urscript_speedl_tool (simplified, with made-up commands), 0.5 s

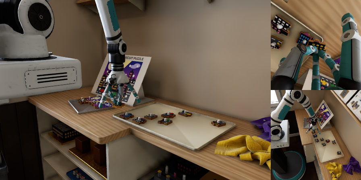R -82 294 998, 1 100 -1, -43 1 90, 7, tips 0 -11 145, 93 -30 144, 7 10 146, -7 10 146, -93 -30 144. Base. Camera 371, 0 23 97, 100 0 0

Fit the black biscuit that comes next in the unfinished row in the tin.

speedl(in_tool([0.111, 0.287, 0.001, 0.00, 0.00, -1.13]), a=5)
rq_move(255)
set_thumb([0.000, 0.000, 0.000])
set_index([0.000, 0.000, 0.000])
set_middle([0.000, 0.000, 0.000])
set_ring([0.000, 0.000, 0.000])
set_little([0.006, 0.001, 0.001])
set_base([0.000, 0.000, 0.000])
